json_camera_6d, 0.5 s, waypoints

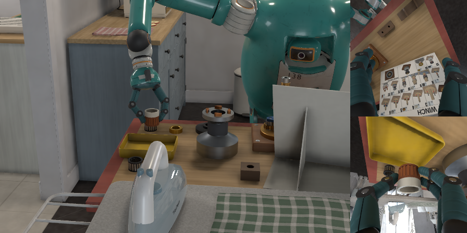R -70 2 1423, 17 97 -15, 94 -12 31, 34, tips 0 -26 145, 12 25 146, -12 25 147. L 630 -182 1347, 0 94 35, 70 25 -67, 126, tips 0 75 145, 12 -74 147, -12 -74 147. Camera 610, 0 -94 -35
{"right": {"position": [-0.070, 0.002, 1.423], "rotation": [-0.286, 0.197, 0.938, 0.943, -0.116, 0.312], "gripper": 0.034, "thumb": [0.000, -0.026, 0.145], "index": [0.012, 0.025, 0.146], "middle": [-0.012, 0.025, 0.147]}, "left": {"position": [0.630, -0.182, 1.347], "rotation": [0.718, -0.246, 0.651, 0.696, 0.251, -0.673], "gripper": 0.126, "thumb": [0.000, 0.075, 0.145], "index": [0.012, -0.074, 0.147], "middle": [-0.012, -0.074, 0.147]}}

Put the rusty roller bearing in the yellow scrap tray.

{"right": {"position": [-0.069, 0.056, 1.444], "rotation": [-0.286, 0.196, 0.938, 0.943, -0.116, 0.311], "gripper": 0.019, "thumb": [0.000, -0.013, 0.141], "index": [0.012, 0.017, 0.144], "middle": [-0.012, 0.015, 0.144]}, "left": {"position": [0.630, -0.182, 1.347], "rotation": [0.718, -0.245, 0.651, 0.696, 0.251, -0.673], "gripper": 0.126, "thumb": [0.000, 0.075, 0.145], "index": [0.012, -0.074, 0.147], "middle": [-0.012, -0.074, 0.147]}}
